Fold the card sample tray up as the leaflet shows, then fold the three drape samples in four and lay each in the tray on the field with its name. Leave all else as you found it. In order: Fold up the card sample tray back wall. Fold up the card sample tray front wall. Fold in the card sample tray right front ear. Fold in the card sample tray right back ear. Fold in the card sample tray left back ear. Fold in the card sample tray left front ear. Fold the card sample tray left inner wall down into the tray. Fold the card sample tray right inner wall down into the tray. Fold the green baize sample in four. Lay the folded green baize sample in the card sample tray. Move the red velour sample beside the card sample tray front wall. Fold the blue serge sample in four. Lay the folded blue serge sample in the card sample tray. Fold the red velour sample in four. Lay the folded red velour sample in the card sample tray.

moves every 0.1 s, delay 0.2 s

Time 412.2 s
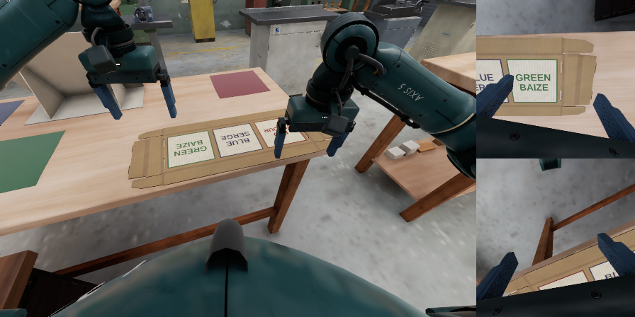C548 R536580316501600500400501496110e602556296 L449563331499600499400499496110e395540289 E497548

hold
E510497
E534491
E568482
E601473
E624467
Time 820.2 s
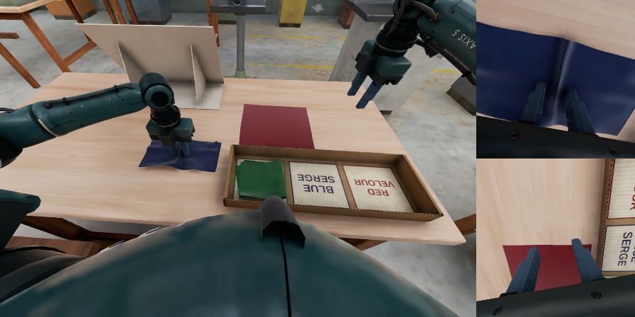C552 R581579354500600507508507401044e606542283 L455614335501600501600499492027e391559295 E510552

hold
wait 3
L499504500499500501504
hold
hold
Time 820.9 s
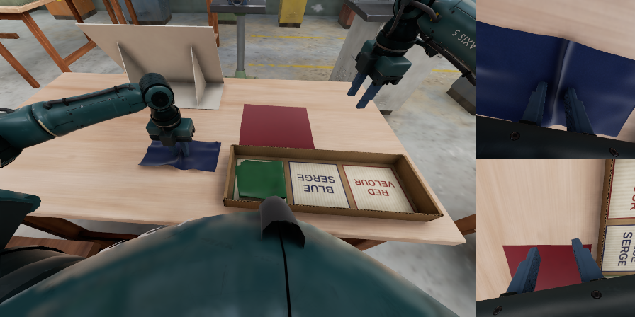C552 R581579354500600507508507401044e606542283 L455614335501600502600499493025e391559295 E510552

L500503499500500500497
hold
hold
hold
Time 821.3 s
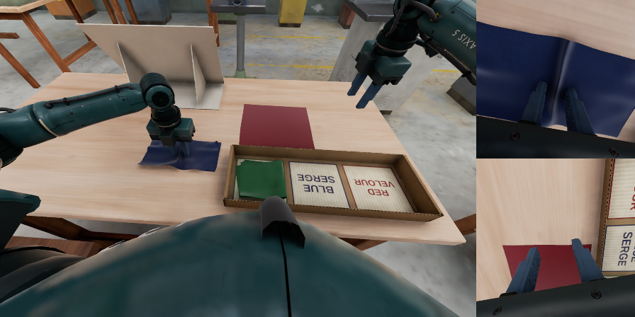C552 R581579354500600507508507401044e606542283 L455614335501600502600499493026e392559295 E510552

hold
L499504499499500500497
hold
L499503500500500500497
hold
L499503499500500500497
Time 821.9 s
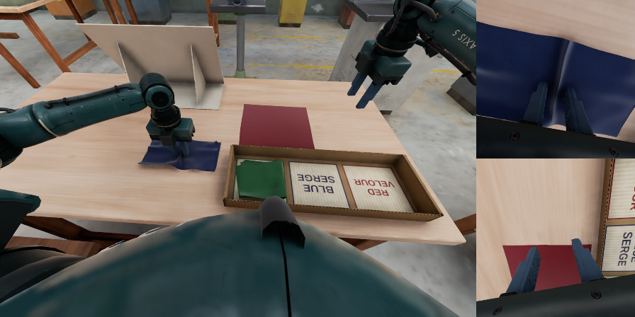C552 R581579354500600507508507401044e606542283 L455614335501600501600499493024e391559295 E510552

hold
L499504499499500501497
hold
L500503500499500500497
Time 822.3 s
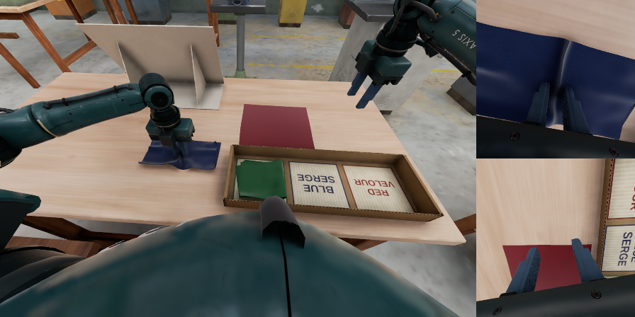C552 R581579354500600507508507401044e606542283 L455614335501600502600499493019e391559295 E510552

hold
L499503500500500500497
hold
L499504499500500500497
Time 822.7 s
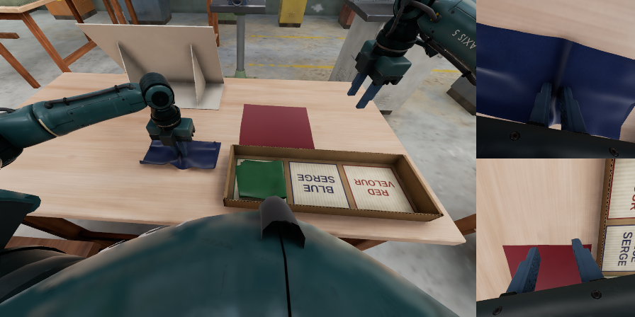C552 R581579354500600507508507401044e606542283 L455614335501600501600499493014e392559295 E510552

hold
L499503499499500501497
hold
L500504500500500500500
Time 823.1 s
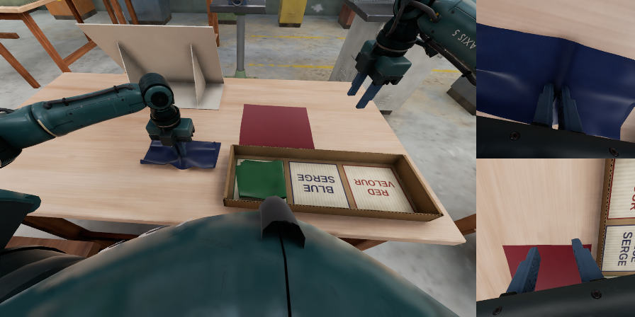C552 R581579354500600507508507401044e606542283 L455614335501600502600499493008e391559295 E510552

hold
hold
L500503500
hold
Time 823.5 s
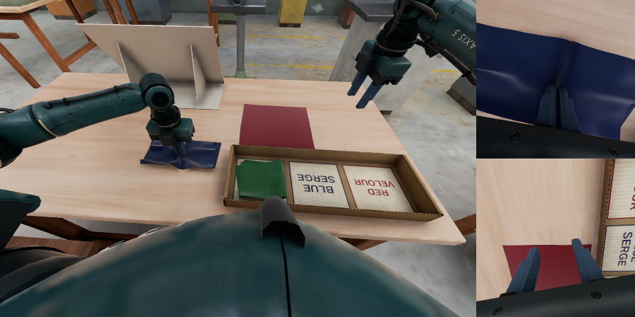C552 R581579354500600507508507401044e606542283 L455614335501600502600499493003e391559295 E510552

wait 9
L500503499499500500540
L500503499499500500540
L500503500500500500540
L500502500500500500540
L500502500500500500534
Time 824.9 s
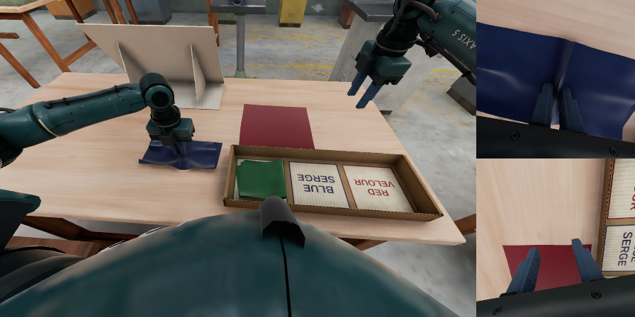C552 R581579354500600507508507401044e606542283 L455614335501600501600499493015e391559295 E510552

hold
hold
L500502499
hold
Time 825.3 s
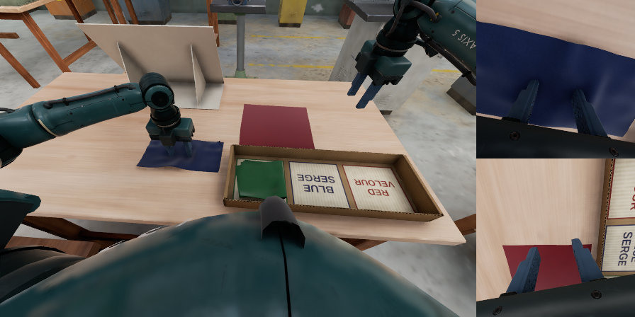C552 R581579354500600507508507401044e606542283 L455614335501600501600499493051e391559295 E510552

L500503499
hold
hold
hold
hold
L500502499
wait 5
L500503499
hold
hold
L500502499499498500500
L500502499499493500500
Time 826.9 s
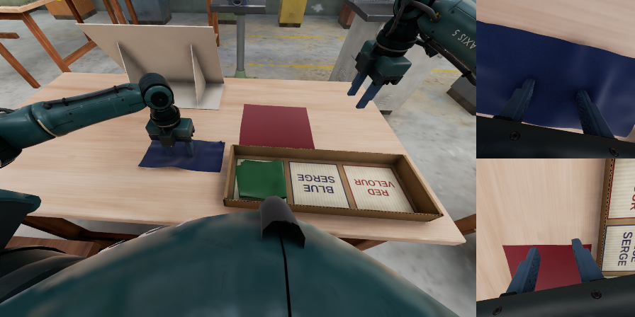C552 R581579354500600507508507401044e606542283 L455614335501600502600499493058e391559295 E510552

L499502499499489500500
L499502499500488501500
L499501499500488501500
L499501499500488500500
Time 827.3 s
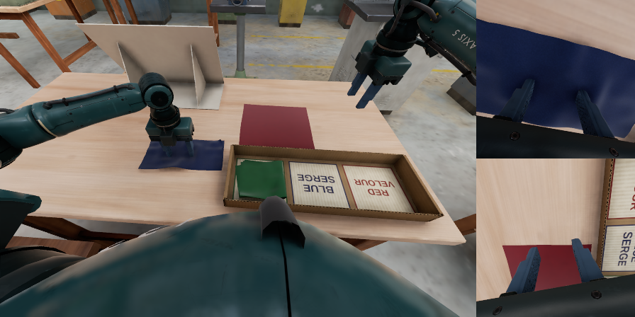C552 R581579354500600507508507401044e606542283 L455614334501600501600499503058e391559295 E510552

L498502499499488500500
L498502499499488500500
L499501499500487500500
L499501500500487500500
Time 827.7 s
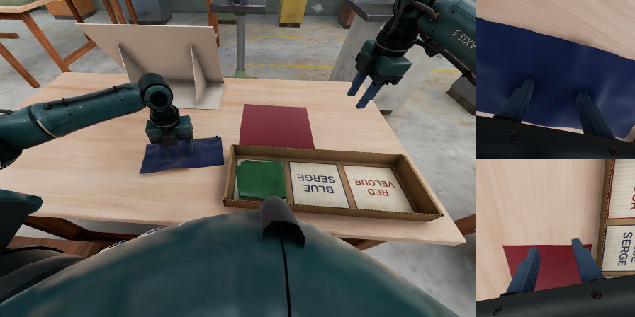C552 R581579354500600507508507401044e606542283 L455614334501600501598499520058e391560294 E510552

L500502500500487501500
L501501500500485501500
L502501500500484500500
L503502500500484500500
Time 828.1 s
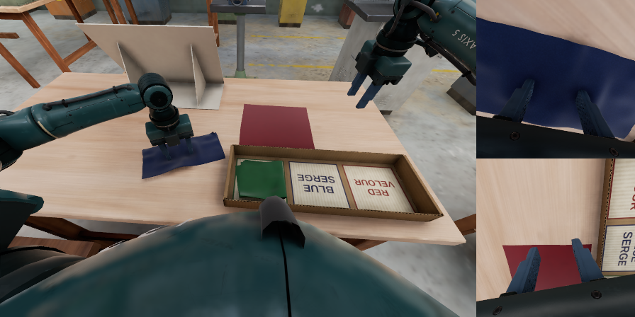C552 R581579354500600507508507401044e606542283 L455614334500600501593499538058e391560294 E510552

L504501500500483500500
L504501500500483500500
L503502500500483500500
L503501500500484500500
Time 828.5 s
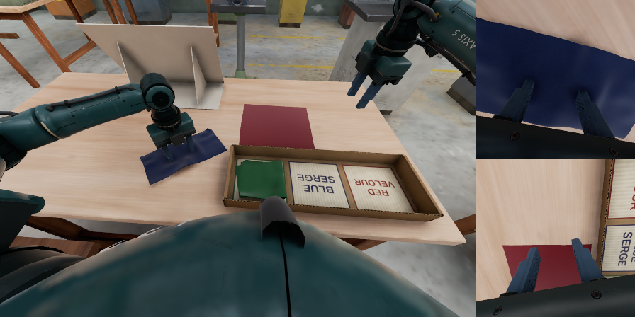C552 R581579354500600507508507401044e606542283 L456614334500600501581499558058e392561295 E510552

L503501500500483500500
L504502500500483500500
L504501500500484500500
L504501500499485500500
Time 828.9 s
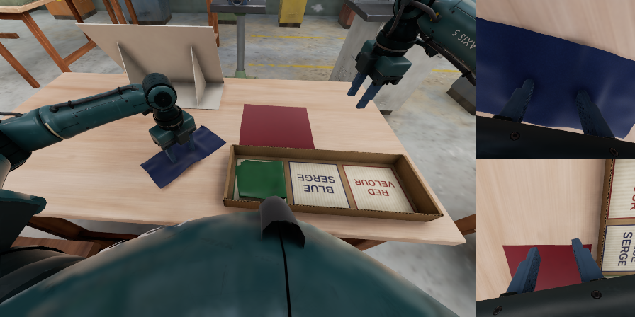C552 R581579354500600507508507401044e606542283 L457614334500600502565499576058e393562295 E510552

L504501500500485500500
L504501500500485500500
L504501500500485500500
L505501500500486500500
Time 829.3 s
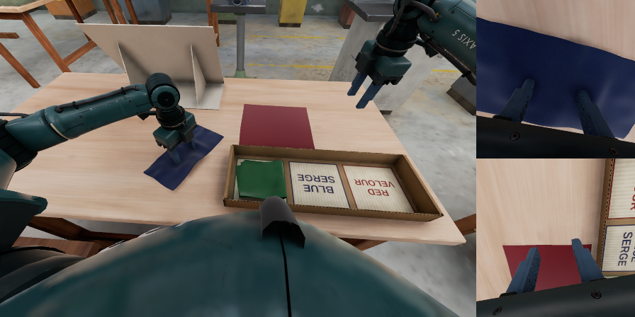C552 R581579354500600507508507401044e606542283 L459614334499600502547499588058e394563296 E510552

L505502500500486500500
L505501500500485500500
L504501500500485500500
L504502500500485500500
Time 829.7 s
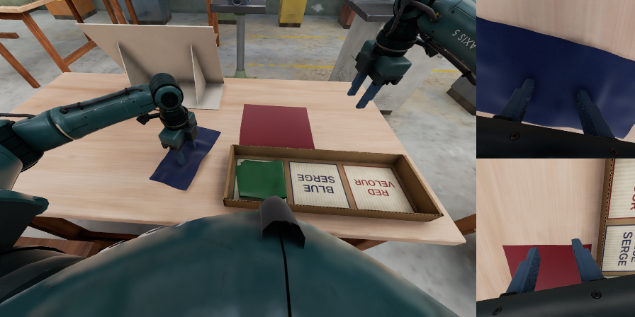C552 R581579354500600507508507401044e606542283 L461614335499600501527499596058e396564297 E510552

L503501500500489500500
hold
hold
hold
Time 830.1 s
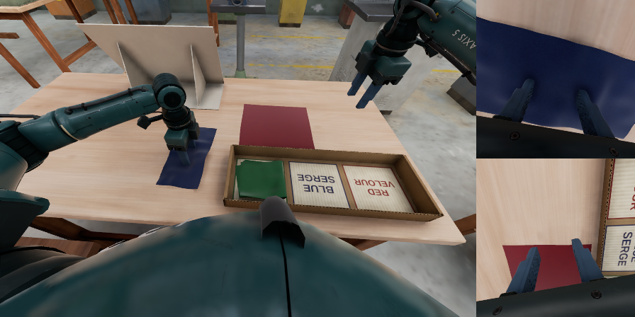C552 R581579354500600507508507401044e606542283 L462614335499600501510499600058e397565298 E510552

R481501500500501501500 L500497500500500500497
R462502500499502502500 L499492500
R451503501499502502500 L498487501
R452503501499503502500 L497487501499500499497
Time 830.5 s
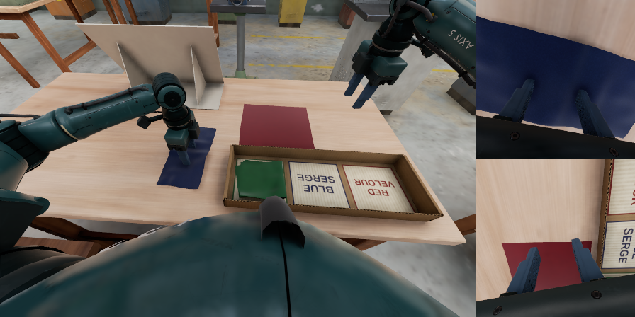C552 R576580354499600507507507400044e606542283 L462613334499600501509499600055e397565298 E510552

R452504500499503503500 L493490502499500495500
R452505499499502503500 L488494504499500491497
R451504498499502503500 L485496504499501488500
R451503499499502502500 L484497504499501487497
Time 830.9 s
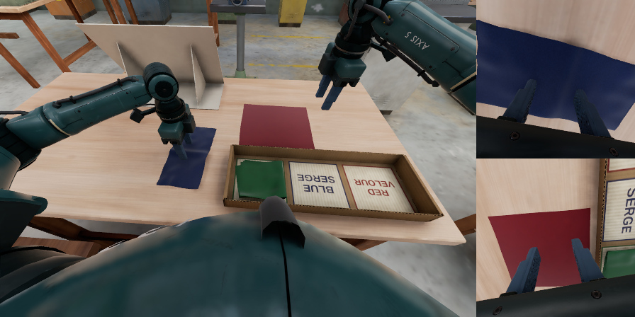C552 R556581354496600505503506400044e597544289 L460609335503600500509499600049e395563297 E510552

R453503499499502502500 L484496504499500488500
R454505499499502503500 L486496504499500489500
R454509495499502503500 L491498503499500493500
R457511492499502503500 L497500501
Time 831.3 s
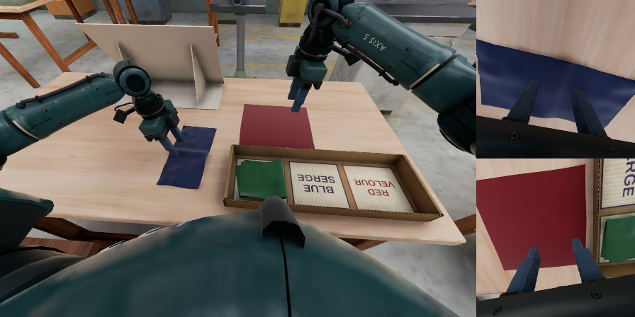C552 R536582353493600504500504400044e587544294 L454607337521598499510499600046e387561289 E510552

R458512490500502503500
R459513489500503503500 L501500500500500500503
R458513488499503503500
R457512488499502503500 L500501500500500500497
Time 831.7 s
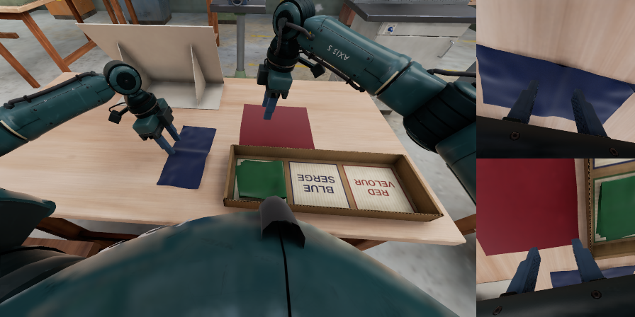C552 R518587350489599504496503400044e577547297 L452607337525597498510499600048e384560286 E510552

R457513488499502504500
R456514488499502504500 L500501499
R456514489499502503500
R457515489500502503500 L500501500
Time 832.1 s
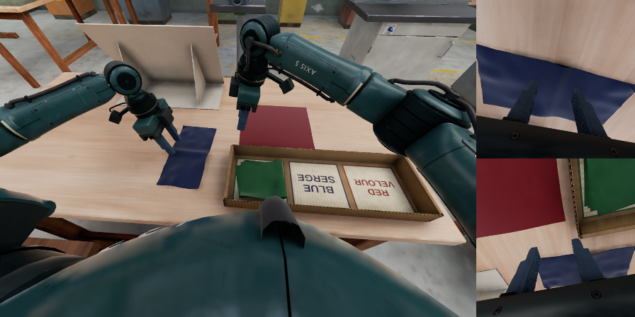C552 R500593345484599502492501400044e568551299 L452607337525597498510499600046e384560286 E510552

R460521489500502504500
R462527489500501505500 L500502500500500500503
R463530489501501505500
R465527489501501504500 L500501500
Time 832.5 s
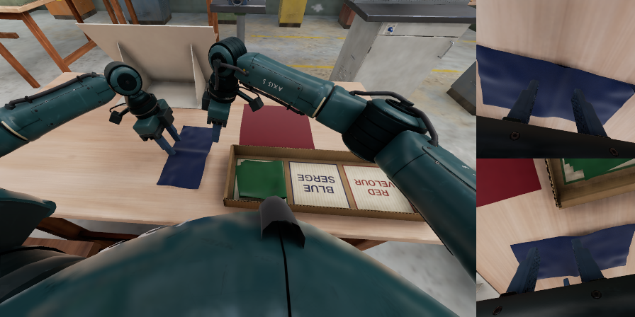C552 R482601340479598502490500401044e557555299 L452607337525597498510499600046e384561286 E510552

R478517493501500503500 L500500500500500500497
hold
hold
R500500500
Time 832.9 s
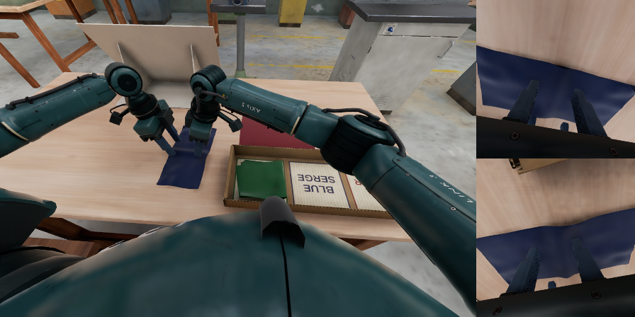C552 R471610336475597503489500401044e549561297 L452608337525597498510499600046e385561286 E510552

hold
hold
L500500500500500500503
hold
hold
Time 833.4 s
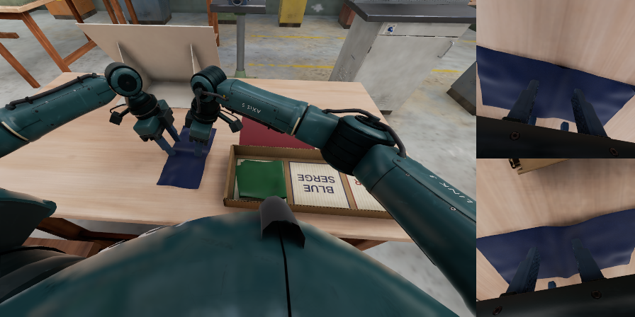C552 R471610336474597503489501401044e549561297 L452608337525597498510499600046e384561286 E510552

R501504498499501500500 L501505500500501500496
R502509496 L501510500500502500500
R503511496500502500500 L501513500501502500500
R503509498500502500500 L500511500501502500500
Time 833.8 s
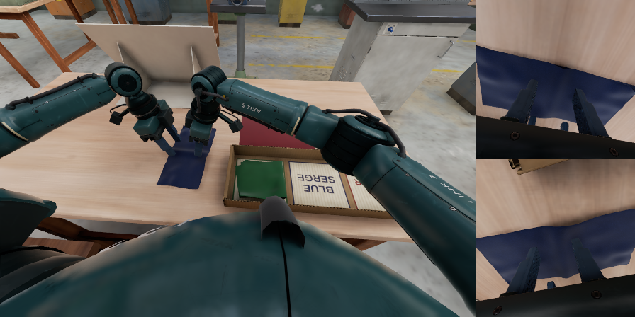C552 R471610336474597503489500401044e549561297 L452608337525597498510499599045e385561286 E510552

R502506499 L499507500
R500503499 L500503500
L500501500
hold
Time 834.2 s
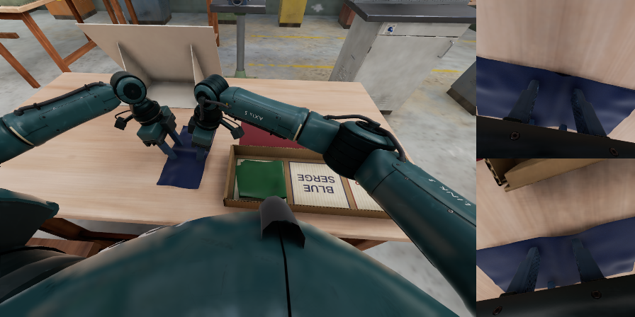C552 R472614335474597503487500401044e551564296 L452613337525597498513499599045e385562286 E510552

hold
L500501500
R499502500 L501502500
R499503500 L501503500
R499504500 L501504500
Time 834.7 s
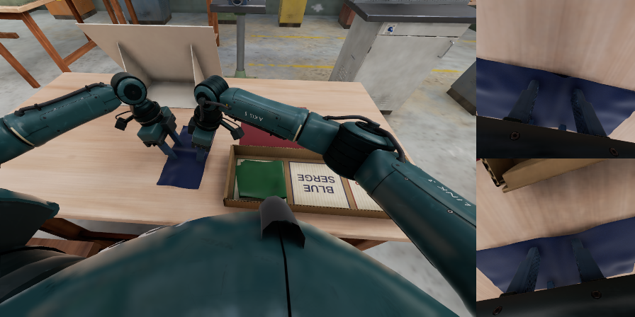C552 R472614335475597503487500401044e551564296 L452613337525597498513499599045e385562286 E510552

R499504501 L501505500
R499505501
hold
L500504500
